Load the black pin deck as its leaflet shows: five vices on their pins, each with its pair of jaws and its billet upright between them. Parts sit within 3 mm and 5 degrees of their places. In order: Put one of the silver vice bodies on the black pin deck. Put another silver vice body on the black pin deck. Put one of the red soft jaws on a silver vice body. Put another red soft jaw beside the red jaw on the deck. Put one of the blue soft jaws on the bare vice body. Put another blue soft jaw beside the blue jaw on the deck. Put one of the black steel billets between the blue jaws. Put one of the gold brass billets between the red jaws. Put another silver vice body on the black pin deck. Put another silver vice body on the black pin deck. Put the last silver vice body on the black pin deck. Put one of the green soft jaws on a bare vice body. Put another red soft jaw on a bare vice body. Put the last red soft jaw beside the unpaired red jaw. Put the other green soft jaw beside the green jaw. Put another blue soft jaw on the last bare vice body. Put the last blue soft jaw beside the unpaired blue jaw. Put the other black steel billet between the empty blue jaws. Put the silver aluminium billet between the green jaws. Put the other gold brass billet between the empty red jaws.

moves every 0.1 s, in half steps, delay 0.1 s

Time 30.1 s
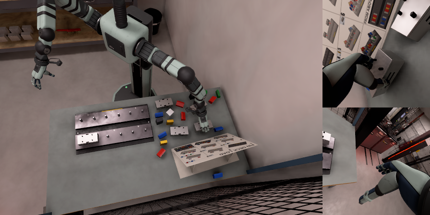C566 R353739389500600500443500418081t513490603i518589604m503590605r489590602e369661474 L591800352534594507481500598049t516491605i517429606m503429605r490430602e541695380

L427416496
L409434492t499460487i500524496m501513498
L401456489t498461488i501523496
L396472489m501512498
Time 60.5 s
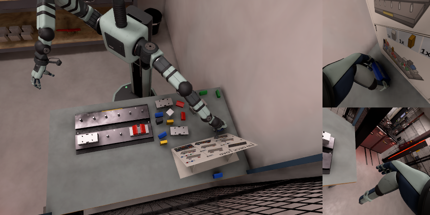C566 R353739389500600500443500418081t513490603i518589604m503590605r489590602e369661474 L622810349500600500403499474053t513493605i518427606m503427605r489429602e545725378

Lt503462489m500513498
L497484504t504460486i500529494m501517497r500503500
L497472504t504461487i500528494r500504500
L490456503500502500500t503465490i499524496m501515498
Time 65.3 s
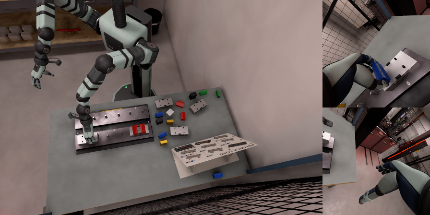C566 R353739389500600500443500418081t513490603i518589604m503590605r489590602e369661474 L412786325500600500481500598051t513492605i518429606m503429605r489436602e444692389

Lt502471494
Lt502470494
L504498500
hold
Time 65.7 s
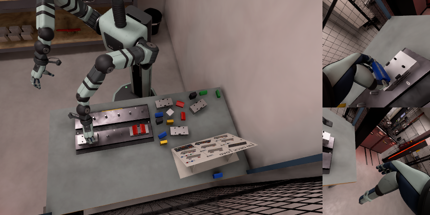C566 R352739390500600500443500418081t513490603i518589604m503590605r489590602e369661474 L411787325500600500481500598050t513492605i517429605m503429605r489436602e444692389

L504498500
Lt502471494i500517498
hold
hold
Lt502472495
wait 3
Lt501473495i500516498
L502502504501500497500
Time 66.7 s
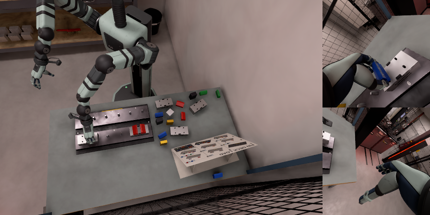C566 R352739390500600500443500418081t513490603i518589604m503590605r489590602e369661474 L412787325500600500481500598050t513492605i518429605m503429605r489436602e444692389

L501506506
L501512506501502497500
L502516504502502499500
L503516501
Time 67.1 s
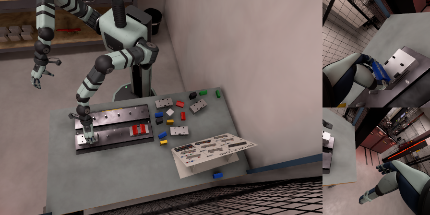C566 R352739390500600500443500418081t513490603i518589604m503590605r489590602e369661474 L412789325502600501482500598050t512492605i518429605m503429605r489436602e443693389

L503516501
L503514501
hold
hold
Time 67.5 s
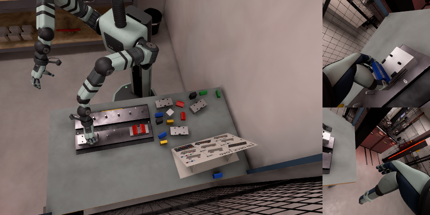C566 R353739390500600500443500418081t513490603i518589604m503590605r489590602e369661474 L412792325501600501482499598050t512492605i518429605m503429605r489436602e443696388

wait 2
Lt501485499i500509500m500505500
Lt500499500i500501500m500501500
L504500503t500501500i500499500m500499500r500499500
hold
Lt500501500i500499500m500499500r500498500
Li500499500m500499500r500498500
Lt500504500i500496500m500495500r500495500
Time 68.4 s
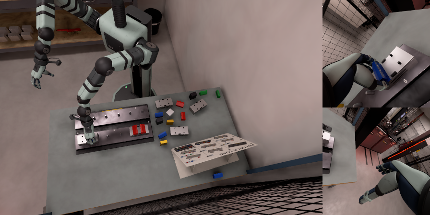C566 R352739389500600500443500418081t513490603i518589604m503590605r489590602e369661474 L412792325501600501482499598055t512494605i518427605m503427605r489435602e443696388

Lt500507500i500493500m500493500r500489500
Lt500506500r500488500
Lt500503500i499498500m500498500
Lm500501500
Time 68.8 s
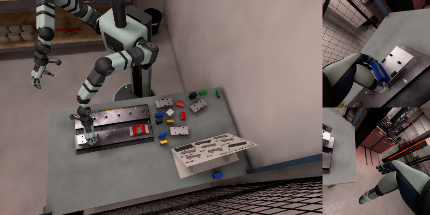C566 R353739390500600500443500418081t513490603i518589604m503590605r489590602e369661474 L412792325501600501482499598067t512500605i518421605m503420605r489424603e443696388

Lt500499500
L503492501t500502500i500498500m500499500r500497500
L503484501
L505474502500498500500
L515468504500494500500
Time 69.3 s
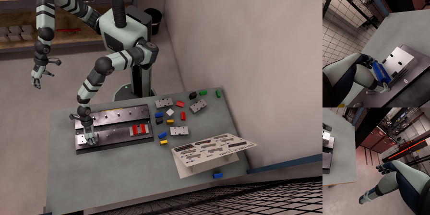C566 R352739389500600500443500418081t513490603i518589604m503590605r489590602e369661474 L412791325502600501482499598069t512502605i517420605m503420605r489420603e443695388

L534468505500484500500
L563478506500470500500
L587486508500458500500
L603490509500450500500
